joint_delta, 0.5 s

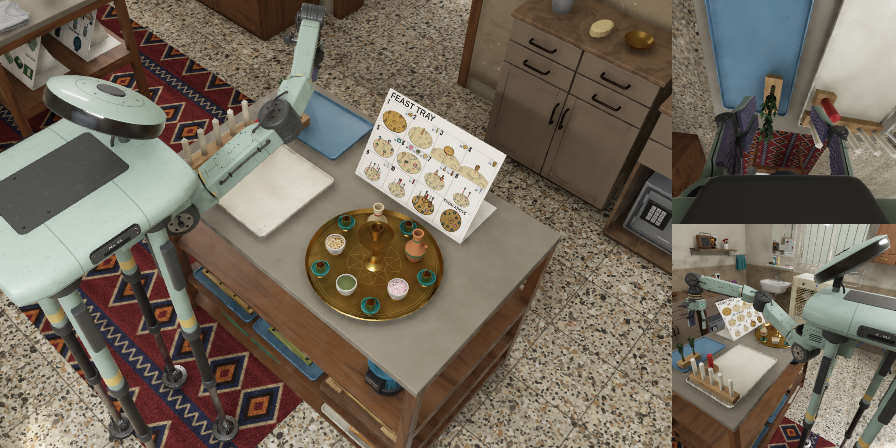R joints 20 115 -92 54 -61 99 -64, 839 130 1030, -4 13 -99, -98 -20 1, 69. Torso joints 618. Base. Camera -315 -1086 2377, 46 43 -78, 69 -73 1

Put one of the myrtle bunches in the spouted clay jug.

R416474474435476480543500 B500500500
